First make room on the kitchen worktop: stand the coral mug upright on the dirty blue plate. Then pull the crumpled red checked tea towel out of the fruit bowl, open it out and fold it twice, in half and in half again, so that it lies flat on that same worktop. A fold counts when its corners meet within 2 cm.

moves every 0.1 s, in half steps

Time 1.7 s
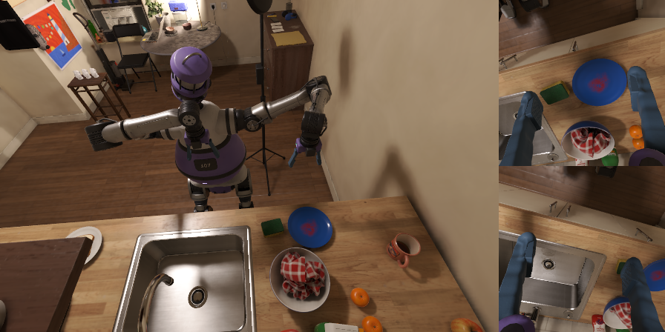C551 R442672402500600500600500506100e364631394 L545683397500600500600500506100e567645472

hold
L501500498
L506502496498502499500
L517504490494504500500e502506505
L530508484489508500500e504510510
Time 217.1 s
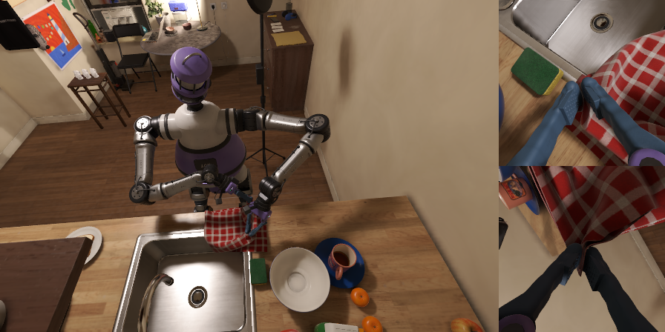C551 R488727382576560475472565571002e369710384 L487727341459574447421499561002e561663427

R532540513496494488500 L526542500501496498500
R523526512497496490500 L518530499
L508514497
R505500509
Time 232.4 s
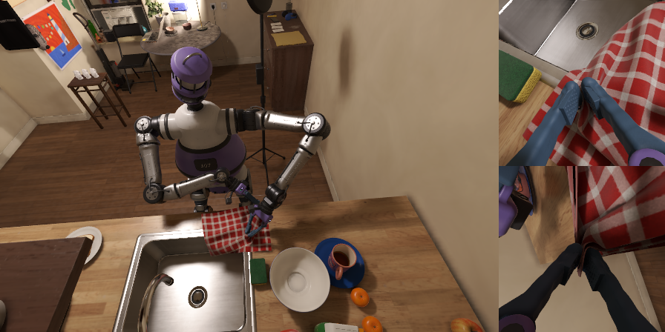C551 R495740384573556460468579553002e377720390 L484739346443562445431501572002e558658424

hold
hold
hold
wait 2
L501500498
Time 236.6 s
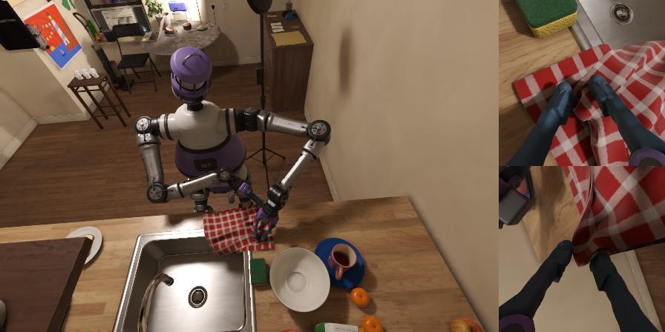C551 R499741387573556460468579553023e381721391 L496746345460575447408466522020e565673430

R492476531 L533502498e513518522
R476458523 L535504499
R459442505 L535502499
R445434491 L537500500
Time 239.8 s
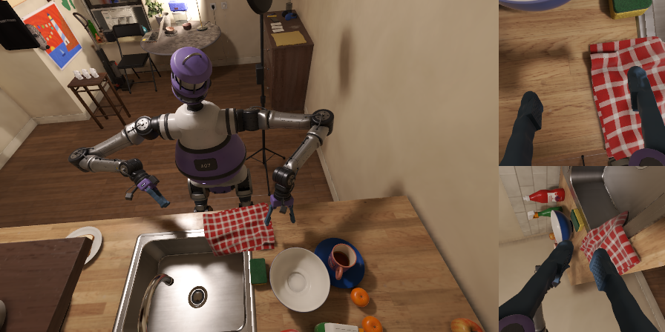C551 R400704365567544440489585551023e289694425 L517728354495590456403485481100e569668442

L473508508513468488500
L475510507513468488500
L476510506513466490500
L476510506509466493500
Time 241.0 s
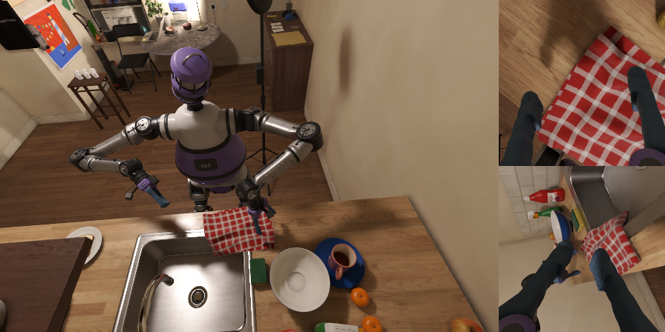C551 R400704365567544440489585551023e289694425 L504736358531593481447500415100e550661413

L483514504500464500500e469498470
L483514506500464500500
L484514507499464497500
L485518505499464497500
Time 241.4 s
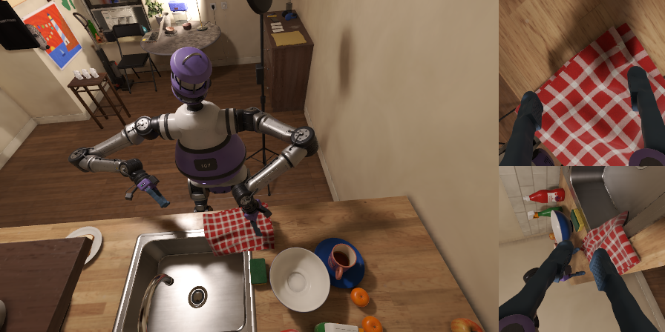C551 R400704365567544440489585551023e289694425 L500739359536593490472500404100e544661407

L484522502500466500500
L488532504500476500500
L494538504500486500500
L497538501
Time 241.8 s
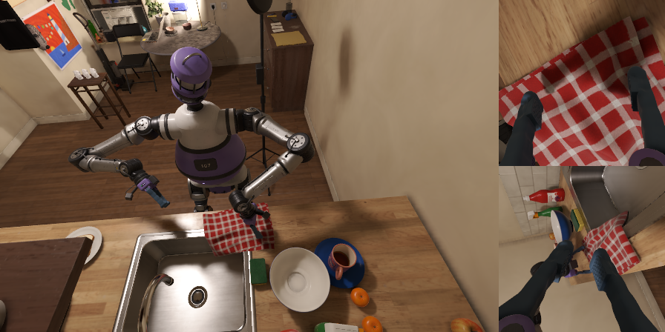C551 R400704365567544440489585551023e289694425 L498746359537593496488500401100e540665403

L498534499
L500520500
hold
hold
hold
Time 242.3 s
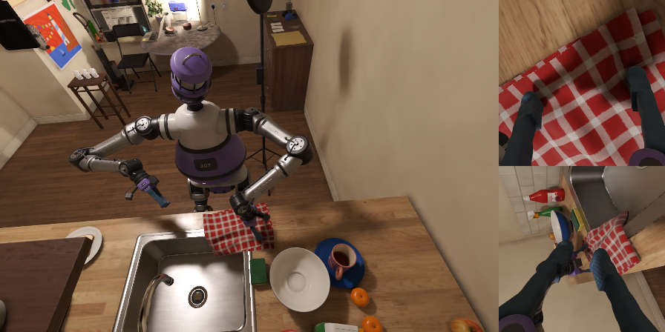C551 R400704365567544440489585551023e289694425 L498750359537593496488500401100e540667402

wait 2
L500502500
L500504500
L500506500
L500506500
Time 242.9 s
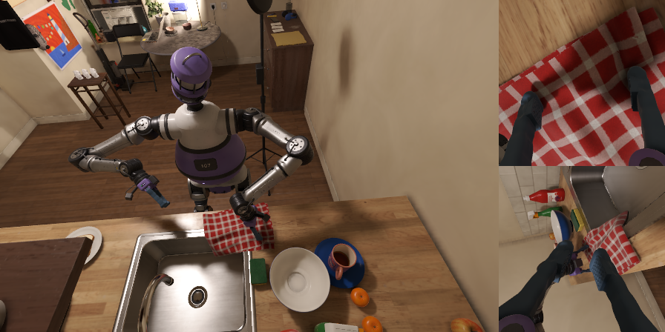C551 R400704365567544440489585551023e289694425 L498751359537593496488500401100e540668402

L500506500
L504506500
L521506502
L541508506499500497500
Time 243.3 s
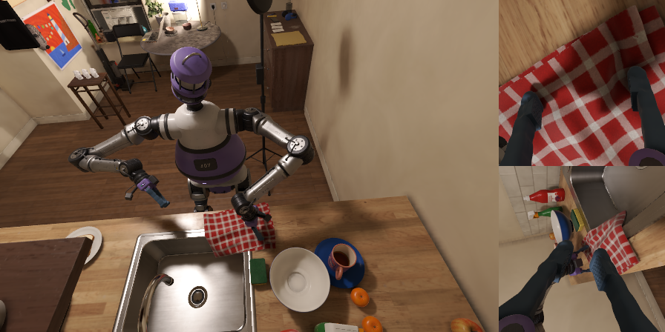C551 R400704365567544440489585551023e289694425 L501751360537593496488500401100e541668403

L555506509500502496500
L560506511
L563506510499504497500
L562506512500504496500
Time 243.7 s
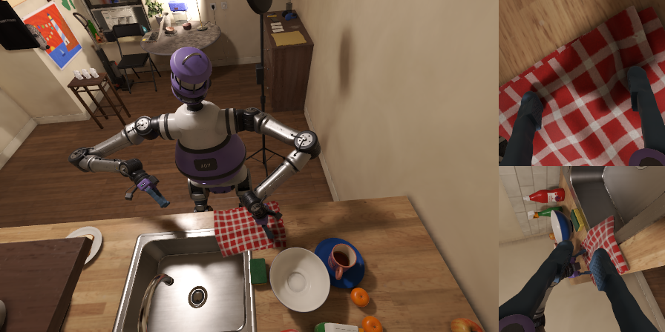C551 R400704365567544440489585551023e289694425 L513751362539592494486500401100e548668409

L560506511500502496500
L561506509500502496500
L563506510498502495500
L563506510498502495500
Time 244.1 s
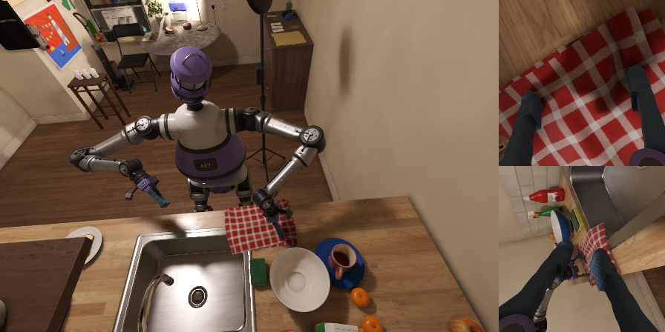C551 R400704365567544440489585551023e289694425 L526751364542591493485500401100e555669417

L565506509500502494500
L566506507499502493500
L568506508499502493500
L568506508499502493500
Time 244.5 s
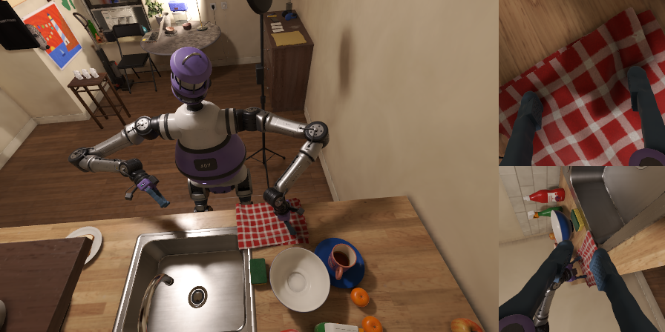C551 R400704365567544440489585551023e289694425 L539751365545589492483500401100e561670424

L569506506497502492500
L571506505497500490500
L572506503499500491500
L572506503497500490500
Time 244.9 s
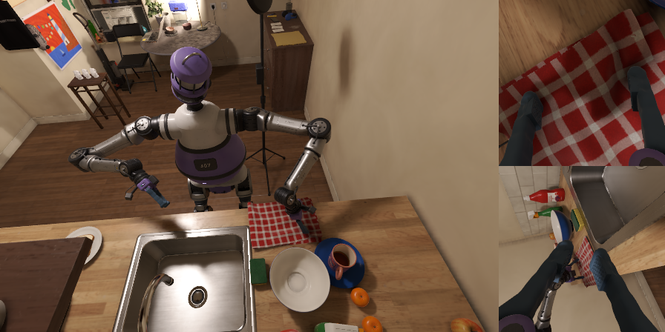C551 R400704365567544440489585551023e289694425 L554751366551586491483500402100e565671432

L573506506497502490500
L573506506497502490500
L571506505497500490500
L571506505497500490500
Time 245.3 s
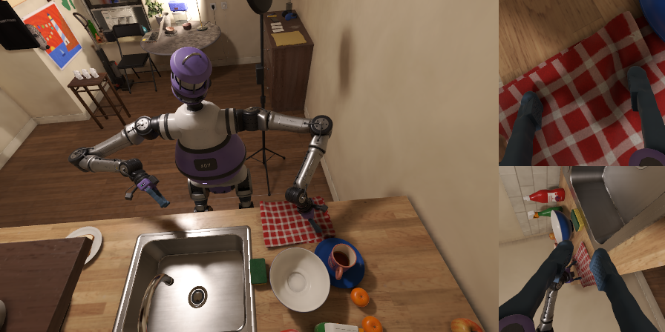C551 R400704365567544440489585551023e289694425 L568750367556582490482500402100e568673438

L571506505497502490500
L571506505497502490500
L573506506497500490500
L571506505499500491500
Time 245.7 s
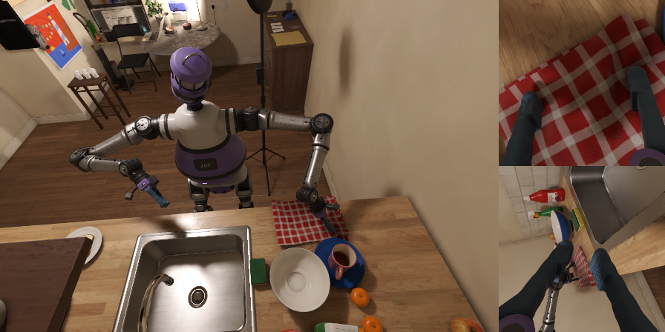C551 R400704365567544440489585551023e289694425 L583750368562578488481500402100e571675444

L571506507499500491500
L571506507497500492500
L572506508497500490500
L571506505497502490500
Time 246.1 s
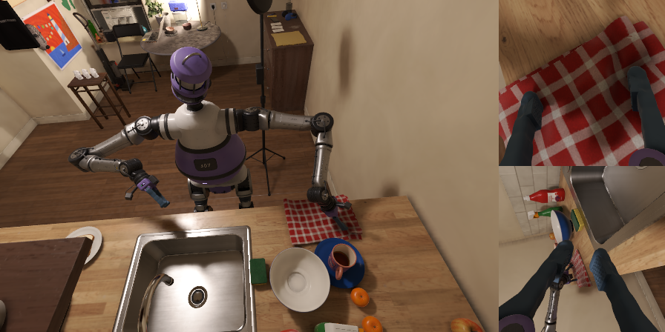C551 R400704365567544440489585551023e289694425 L598750369567574487481500402100e572677448

L571506505499502491500
L573506506499500491500
L571506505497500490500
L569506504497502490500
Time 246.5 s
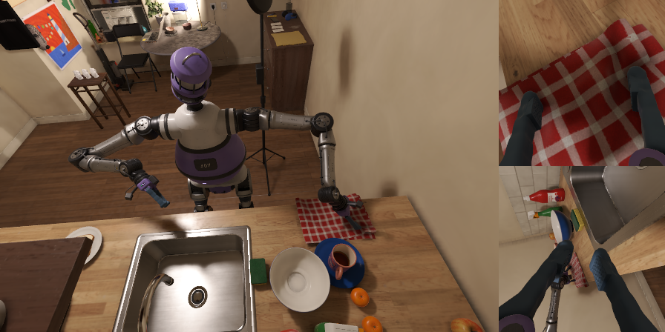C551 R400704365567544440489585551023e289694425 L612750369571569486480500402100e572678449

L569506504499502491500
L568506502499500491500
L566506496497500490500
L565506494497500490500
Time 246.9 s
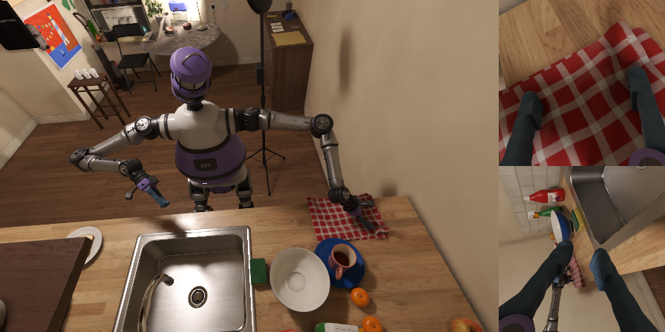C551 R400704365567544440489585551023e289694425 L626750369576564485480500402100e572679448

L564506491497500490500
L563506489497502490500
L560506485497502490500
L560506485497500490500
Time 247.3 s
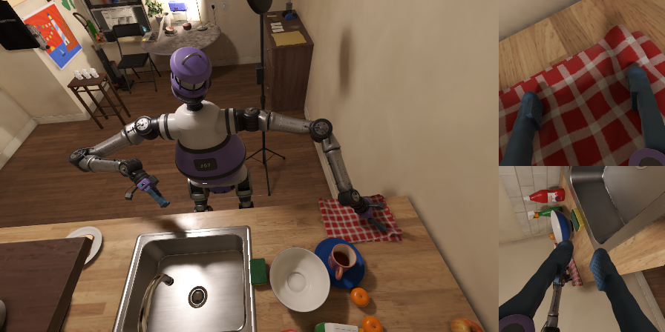C551 R400704365567544440489585551023e289694425 L639750366580558483480500402100e570681443

L559506483497500490500
L559506483497500490500
L559506483497500490500
L556506484497500490500
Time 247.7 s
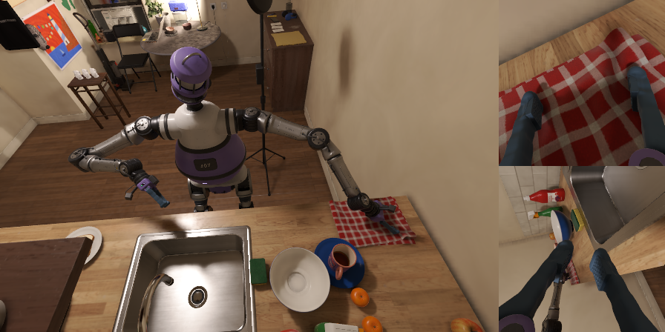C551 R400704365567544440489585551023e289694425 L652749363584551483480500402100e567685434

L552506484499500491500
L545506486499500493500
L525506491
L510506497499502497500
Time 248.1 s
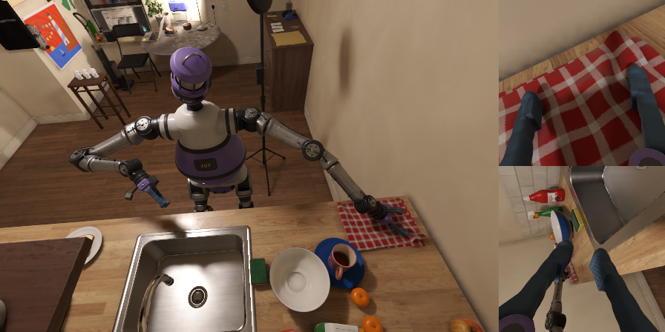C551 R400704365567544440489585551023e289694425 L659749360586548482480500402100e561693425

hold
hold
hold
L492492503502502501500
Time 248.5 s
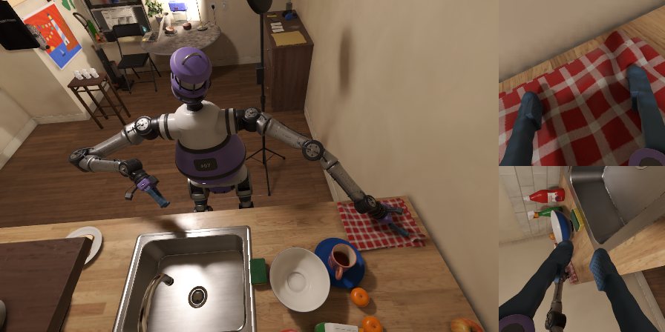C551 R400704365567544440489585551023e289694425 L659749361586547482479500402100e561693425

L483474504502506501500
L483464506500506500500
L483464506498506499500e526472547
L488480502
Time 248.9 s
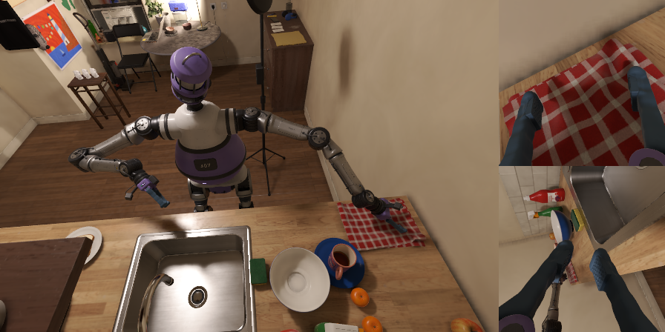C551 R400704365567544440489585551023e289694425 L655742362585547478475500403100e567685434

hold
hold
L500500500
hold
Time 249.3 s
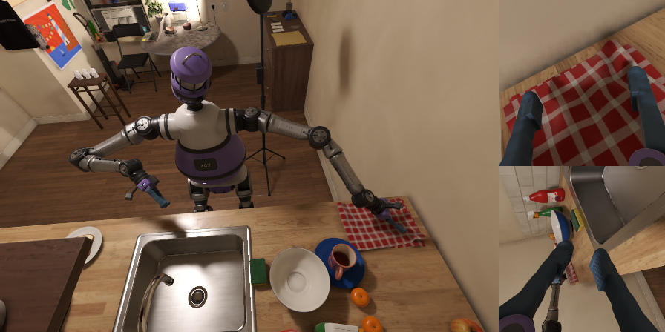C551 R400704365567544440489585551023e289694425 L655742362585547478475500403100e568684435

hold
Re499500497 Le501504503
hold
R500498500e500512496 L502498501e504512510
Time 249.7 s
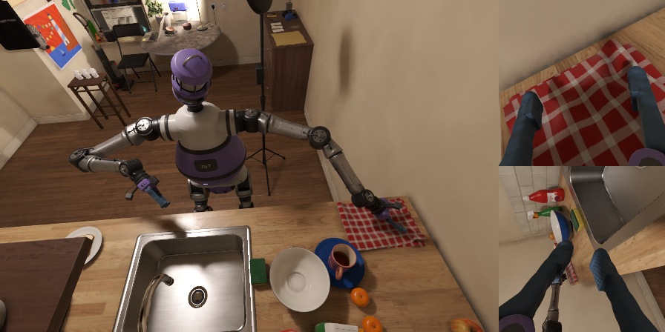C551 R400704365567544441489585551023e289694425 L655742362585547478475500403100e568685436

Re502518494 Le506516511
Re503522493 L500498500e506520513
Re501520492 Le504518510
Re502524490 Le504522510
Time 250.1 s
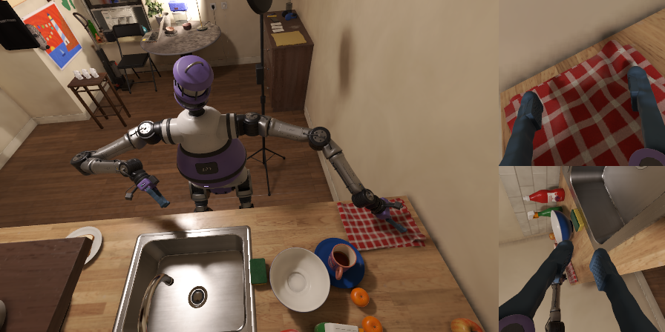C551 R400704365567544440489585551023e289698423 L655742362585547478475500403100e569689438

Re504526489 Le504526512
Re504524489 Le504526510
Re504524489 Le504526510
Re504526489 Le503528510
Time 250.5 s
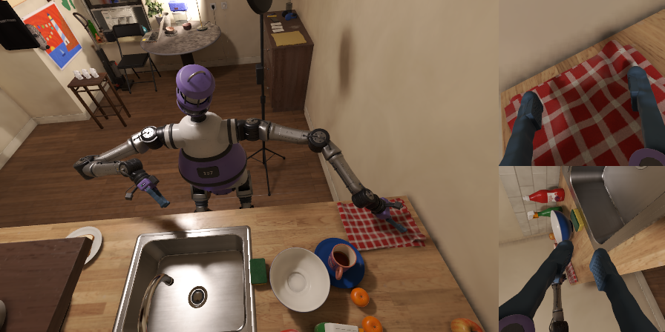C551 R400704365567544441489585551023e290704421 L655742362585547478475500403100e570695441

Re505528487 Le503530510
Re508530486 Le503532510
Re507524488 Le501528507
Re504522489 Le500526504
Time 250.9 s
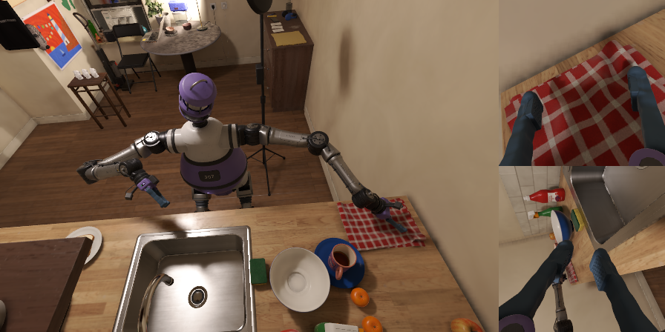C551 R400704365567544441489585551023e291710418 L655742362585547478475500403100e570701443

R500502500e507524488 L500502500e500528504
Re506520490 Le501522503
Re505514493 Le501516503
Re501508496 Le500510500
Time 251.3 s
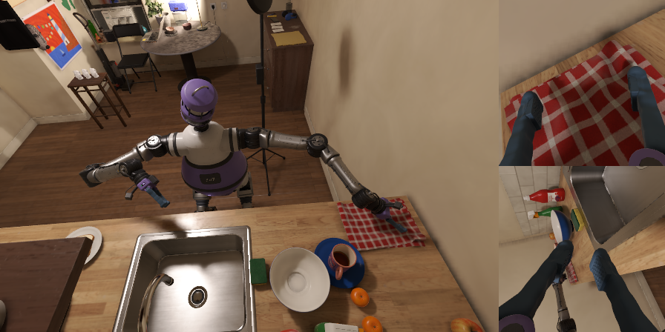C551 R400704365567544441489585551023e293714416 L655742362585547478475500403100e571706444

hold
hold
hold
hold
hold
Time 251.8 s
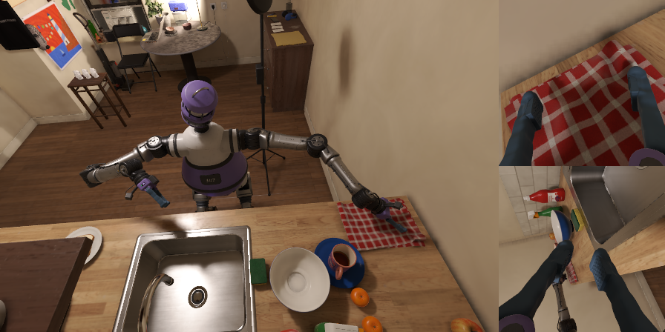C551 R400704365567544440489585551023e293714416 L655742362585547478475500403100e571706444

R500502500
Le502508501
Le503518503
Le504522501
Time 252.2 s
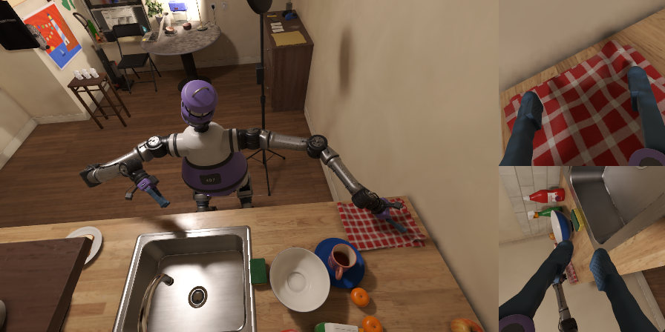C551 R400704365567544440489585551023e293714416 L655742362585547478475500403100e571708444

Le504522501
hold
L500502500
hold
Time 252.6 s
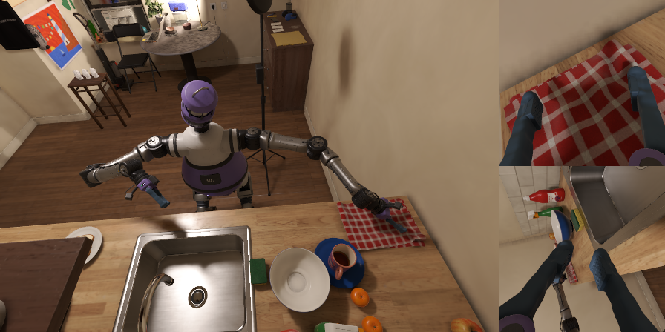C551 R400704365567544440489585551023e293714416 L655742362585547478475500403100e571711445

hold
hold
L500500500
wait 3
Le493592495
Le491604494
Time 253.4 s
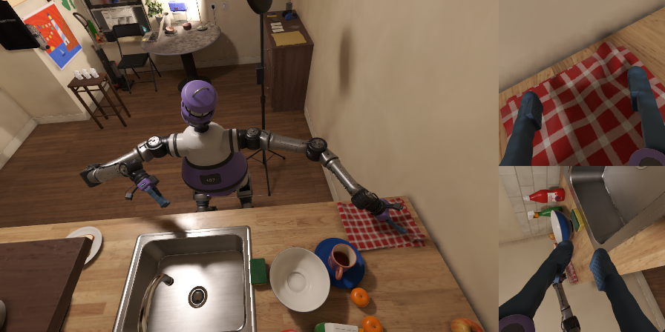C551 R400704365567544440489585551023e293714416 L653741359585547476473500404100e571713444

Le491598496
Le490586498
Le488574497
Le487560495
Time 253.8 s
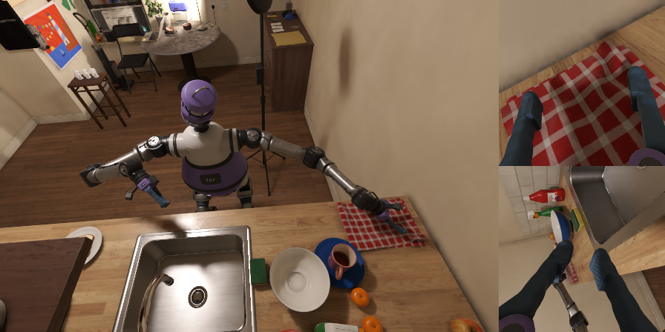C551 R400704365567544440489585551023e293714416 L654742361585547477474500403100e569726443

Le487546490
Le488532487
Le485530483
Le484530481
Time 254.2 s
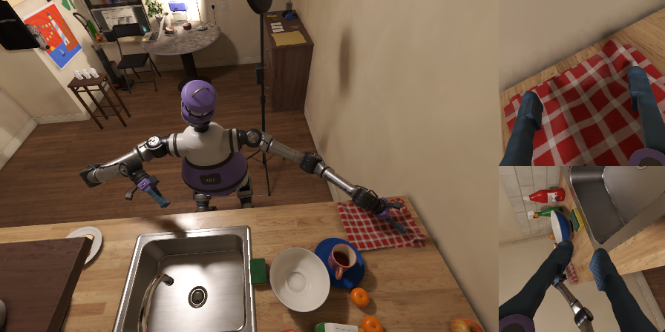C551 R400704365567544440489585551023e293714416 L655742362585547478475500403100e566734440

Le481530477
L500500500e479528477
Le478526474
Le475526471
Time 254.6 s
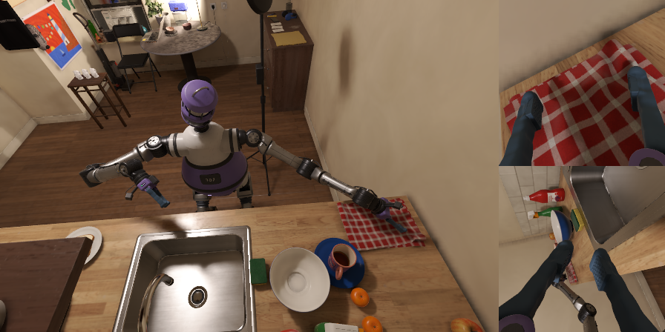C551 R400704365567544440489585551023e293714416 L655742362585547478475500403100e562740435

Le474524468
L502502494501502498460e479516472
L508504486501508498460e489504485
L512502477499514497460
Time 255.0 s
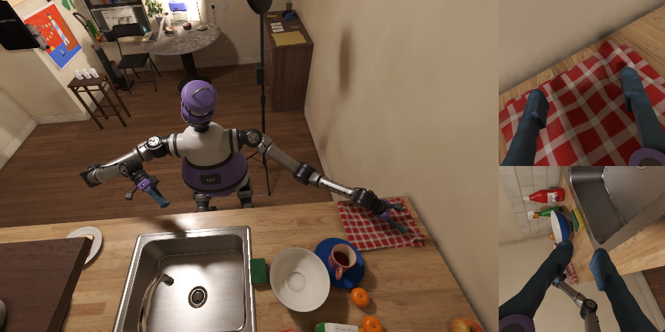C551 R400704365567544440489585551023e293714416 L656743359585547474470500404073e558744429

L512502475497516497460
L512504477498514495460
L512504475500514496460
L510504474499516497460
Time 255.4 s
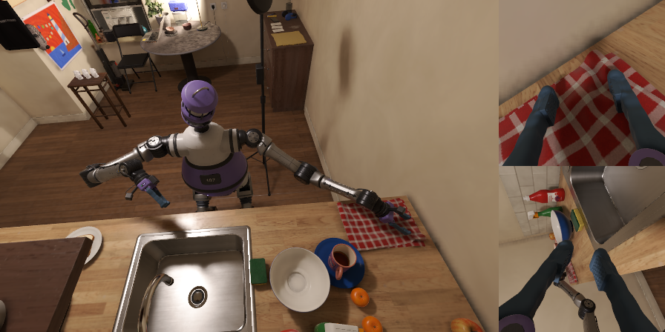C551 R400704365567544440489585551023e293714416 L659744354582544464460501408059e558741428

L510504476499516497500
L508508480499512497460
L507512483499508497469
L504516484
